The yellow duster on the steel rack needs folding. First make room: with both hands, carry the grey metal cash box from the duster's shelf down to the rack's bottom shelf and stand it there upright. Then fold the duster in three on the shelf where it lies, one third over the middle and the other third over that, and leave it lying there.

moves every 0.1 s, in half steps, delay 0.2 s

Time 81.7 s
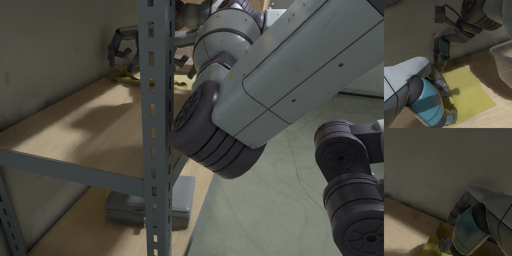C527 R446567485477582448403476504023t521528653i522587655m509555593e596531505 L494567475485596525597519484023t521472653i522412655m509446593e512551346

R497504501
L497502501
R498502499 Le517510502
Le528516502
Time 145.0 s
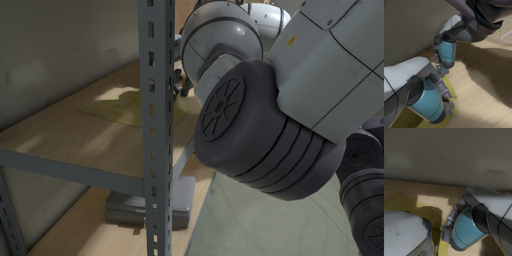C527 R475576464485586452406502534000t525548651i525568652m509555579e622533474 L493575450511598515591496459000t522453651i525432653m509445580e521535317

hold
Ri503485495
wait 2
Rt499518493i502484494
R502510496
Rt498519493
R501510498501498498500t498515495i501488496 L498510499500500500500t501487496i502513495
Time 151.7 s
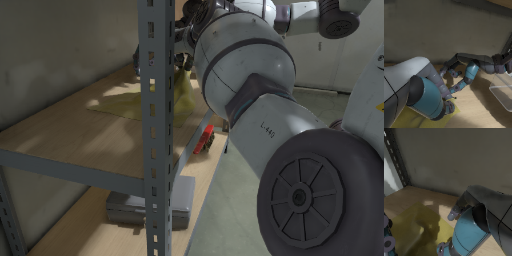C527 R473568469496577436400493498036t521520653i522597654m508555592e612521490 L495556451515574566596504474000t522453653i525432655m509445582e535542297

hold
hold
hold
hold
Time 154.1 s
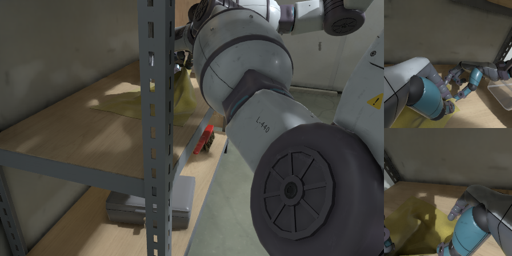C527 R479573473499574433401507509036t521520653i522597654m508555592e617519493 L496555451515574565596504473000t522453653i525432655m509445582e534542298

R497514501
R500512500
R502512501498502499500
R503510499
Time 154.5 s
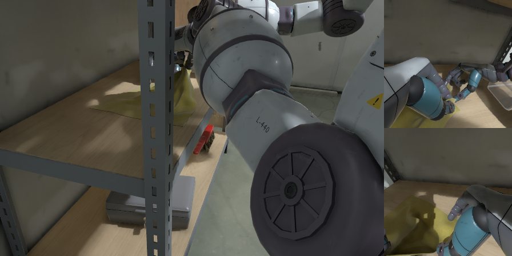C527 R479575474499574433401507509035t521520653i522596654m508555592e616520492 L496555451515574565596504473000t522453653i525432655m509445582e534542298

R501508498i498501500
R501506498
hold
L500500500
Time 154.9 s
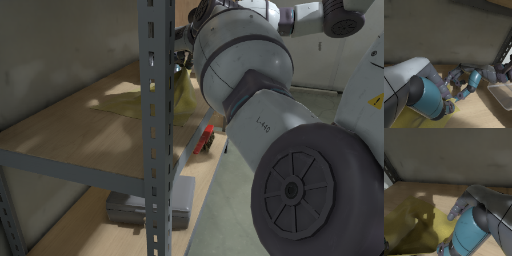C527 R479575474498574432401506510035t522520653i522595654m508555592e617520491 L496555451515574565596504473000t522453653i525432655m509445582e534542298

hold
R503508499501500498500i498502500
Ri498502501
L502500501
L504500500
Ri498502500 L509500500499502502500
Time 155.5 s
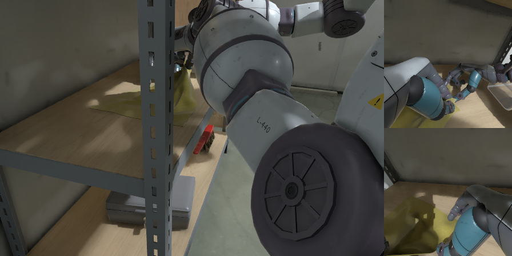C527 R479575473498574433401506510035t522520653i522595655m508555592e617520491 L496555451515574565596504473000t522453653i525432655m509445582e534542298

Ri497503500 L511500501
L515500501
L517500502500502500500
L515500501
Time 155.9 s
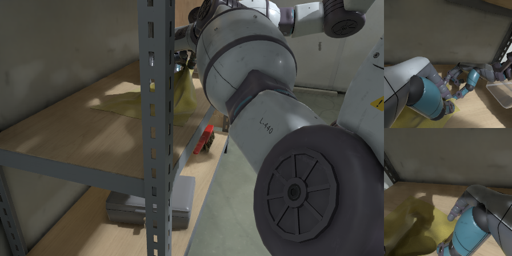C527 R479575473498574433401506510035t522520653i522595655m508555592e617520491 L498555451515574565596505472000t522453653i525432655m509445582e535542298

Ri498503499 L513500500500504500500e493498497
L511500501e493496497
L506500501
hold
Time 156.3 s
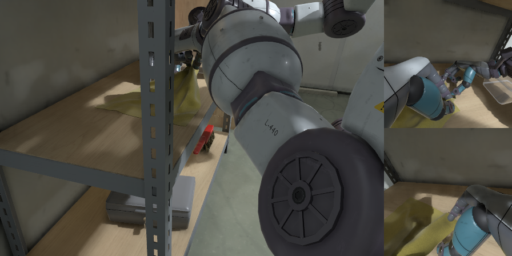C527 R479575473498574433401506510035t522520653i521596654m508555592e617520491 L501555451516574565595505470000t522453653i525432655m509445582e535542297

hold
Ri498503500 L500500500
hold
Ri497503500
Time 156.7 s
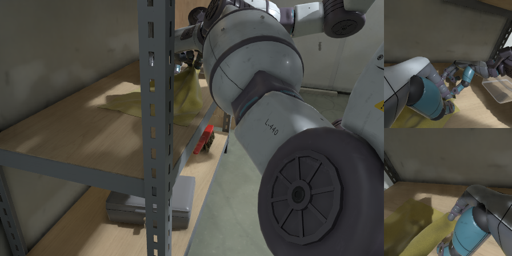C527 R479575473498574433401506510035t522520653i521596654m508555592e617520491 L502554451517574565595505470000t521453653i525432655m509445582e536542297

hold
R499508502
R494506504
R491506505
R488506506i498504500
R487506505
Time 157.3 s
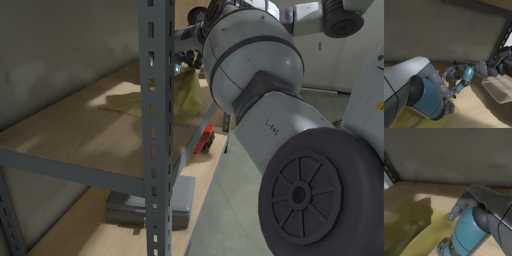C527 R478575474498574433401506510035t522520653i521595654m508555592e616520491 L502554451517574565595505470000t522453653i525432655m509445582e536542297

R487506505i498505501
R487506505
R488506506
R489508504
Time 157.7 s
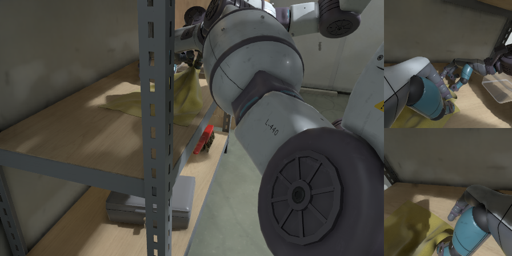C527 R476575475498574433401506510035t522520653i521596655m508555592e613520491 L502554451517574565595505470000t522453653i525432655m509445582e536542297

hold
hold
Ri498505500
hold
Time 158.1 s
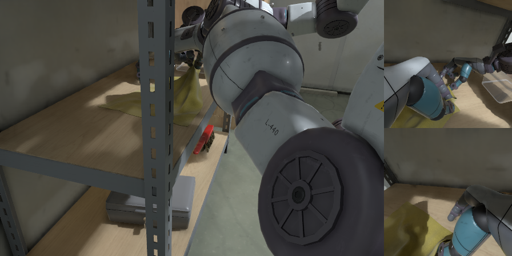C527 R474575475498574433401506510035t522520653i521595655m508555592e611520491 L502554451517574565595505470000t522453653i525432655m509445582e536542297

hold
R503506499500500500500t500503501i500497500
R503506499501502503500t500505501i501496500
R504504500499506506500t500501500i500497499
R507502499500508509500t500506499i501491499m500500499
R510500498501508512500t500511498i501487498m500500496
R508500497501510512500t501513498i502486498
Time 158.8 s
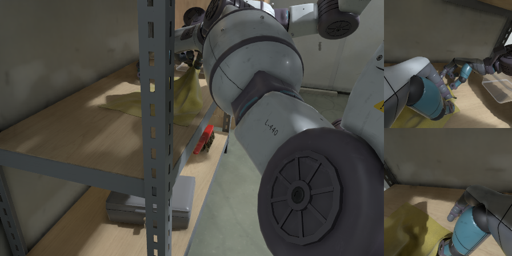C527 R474575476493574433401502512031t522523653i522593655m508555592e615522489 L502555451517574565595505470000t522453653i525432655m509445582e536542297

R508500497500512509500t501518496i502482496m501500496
R508500497499514506500t499496501i499504501m500500504
R507500499497516505500t499495502i499505502
R506502496498516504500t499496503i499506503
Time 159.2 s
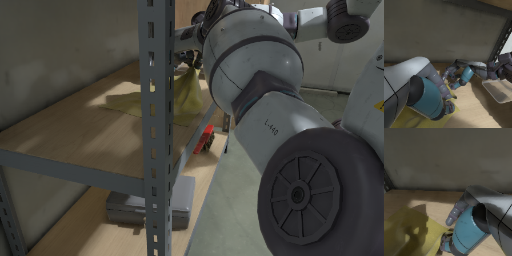C527 R475575475483573434402495520005t523539650i524574652m509555588e621524486 L502554451517574565595505470000t522453653i525432655m509445582e536542297

R504502495498512504500t500502500i500498500m500500501
R504502497499508502500t500512497i502488497m500500496
R503502499t499501500i500500501m500500501
Ri499503501m500500501
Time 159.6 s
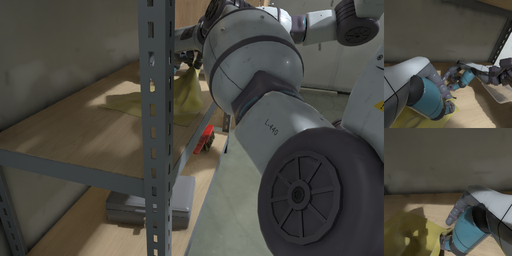C527 R476575475476572435404493528014t522534653i523582655m508554593e625525484 L502554451517574565595505470000t522453653i525432655m509445582e536542297

hold
Rt500496501
hold
R499502497t500499500
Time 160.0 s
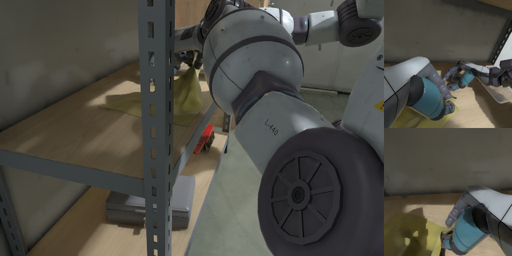C527 R477575475474572435405493530011t522537653i523581655m508554593e626525484 L502554451517574565595505470000t522453653i525432655m509445582e536542297

Rt499504499i500496499m500500499
R498500495499498497500t500508498i501492498m500500496
R499500493t500512497i502488497
R500500496499498497500t500508498i501493498m500500496
Rt500507499i501494499m500500496
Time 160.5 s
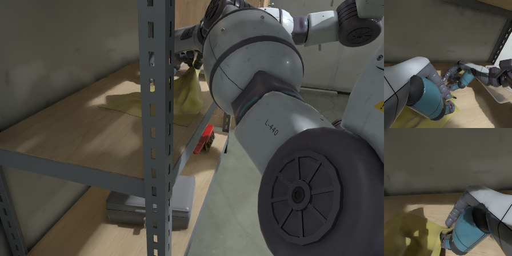C527 R476575474476572435405494529004t522541652i524575653m509554590e626525484 L502555451517574565595505470000t522453653i525432655m509445582e536542297

Rt499492503i499508503m500500504
Rt499494503i499506503
Rt499498502i499503502
Rt500504501i500497501m500500502
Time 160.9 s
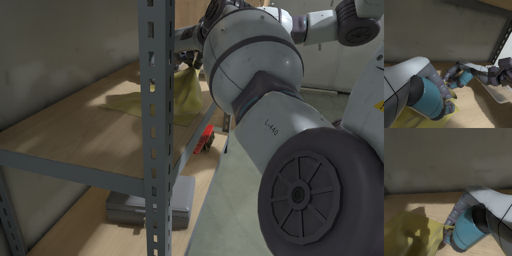C527 R477575473477572435404495529000t522546651i525571653m509554587e626525485 L502555451517574565595505470000t522453653i525432655m509445582e536542297

Rt500505500i500496500
Rt500505500i501495500
Rt500505500i501494500
Rt500505500
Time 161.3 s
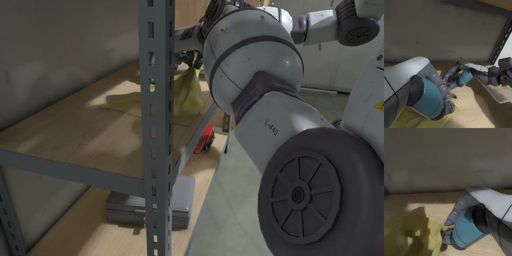C527 R477575473477572435404495529000t522545654i524573655m509554593e626525485 L502555451517574565595505470000t522453653i525432655m509445582e536542297

Rt499505500i500494500
Rt500506500i501493499
Ri501494499
Rt500508498i501492498m500500499
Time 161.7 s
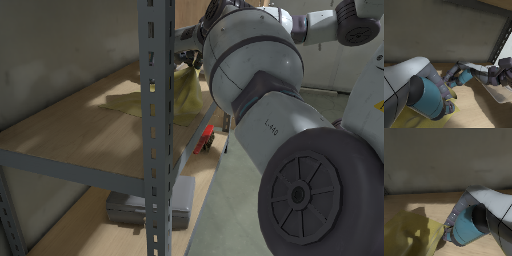C527 R477575473477572435404495529000t522548654i524569656m509554593e626525485 L502554451517574565595505470000t522453653i525432655m509445582e536542297

Rt500513496i502487496m500500496
Rt501518494i503482494
Rt501520493i503481493m500500496
Rm500500496
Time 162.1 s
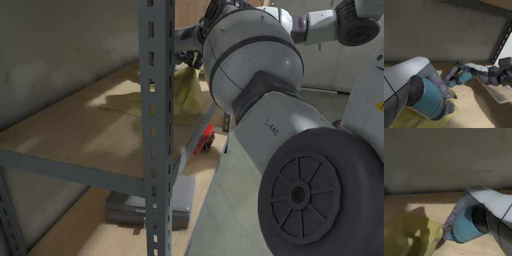C527 R477575473477572435404495529000t522549655i524568656m509554590e626525485 L502555451517574565595505470000t522453653i525432655m509445582e536542297

Rm500500496
Rm500500496
Rm500500496
Rm500500496
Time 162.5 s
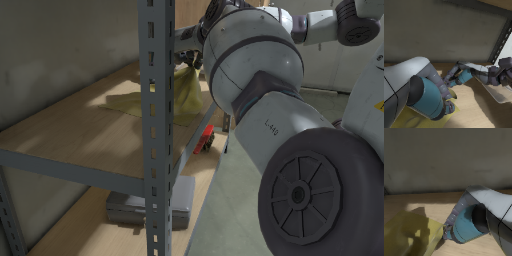C527 R477575473477572435404495529000t522550655i524569656m509554586e626525485 L502555451517574565595505470000t522453653i525432655m509445582e536542297

Rm500500496
R497498501502500501500m500501497
R496492500504502502500m500501498 L500502500
R492484498506502505500 L498502499501496498500
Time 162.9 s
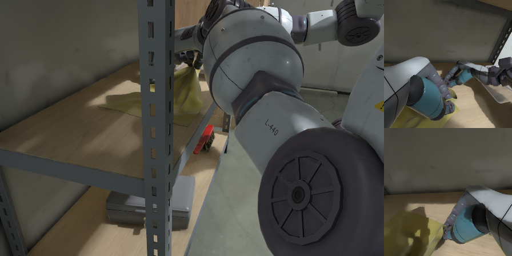C527 R477575473477572435404495529000t522550655i524569656m509554581e626525485 L502555451517574565595505470000t522453653i525432655m509445582e536542297

R488476497511502510500t501515495i503484495m500501499 L498502499
R487472496513502511500t500511497i502488497 L498502499503494499500
R487470496513502511500 L498504499503494499500
R487470496513502511500m500500501 L499506497505494498500
